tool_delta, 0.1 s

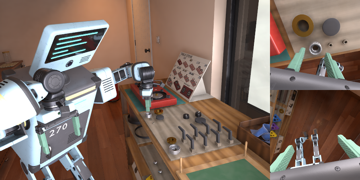R -269 370 600, 0 100 0, -60 0 -80, 110. L 39 511 1125, 0 100 1, -20 0 -98, 49. Base. Camera 1479, -3 33 94, 100 8 0

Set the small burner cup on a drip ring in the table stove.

R500500500 L500501511500500500500 B500500500
